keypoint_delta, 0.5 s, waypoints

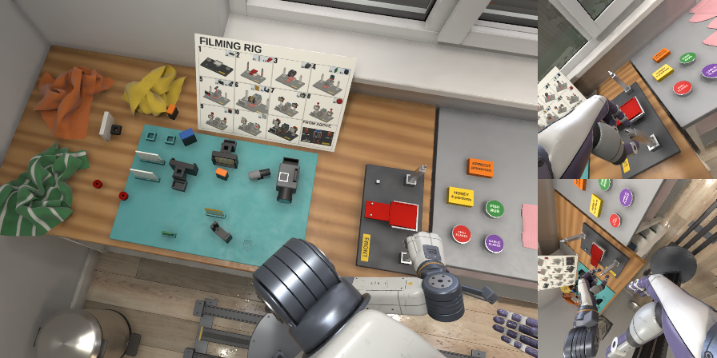R 493 861 -20, -94 -4 33, 4 97 24, 96, tips 15 -12 123, 21 106 124, 4 106 125, -13 107 122, -28 104 102. L 362 997 138, 0 100 4, -16 4 -99, 15, tips 15 -26 124, 16 -67 125, 7 -45 64, -10 -42 57, -22 -42 53. Base. Camera 1139, 0 95 31, 100 0 0

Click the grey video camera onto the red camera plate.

R500500500 L477464563493500496510500501t500502500i500497500m499502509r500503507l501502506 B500500500
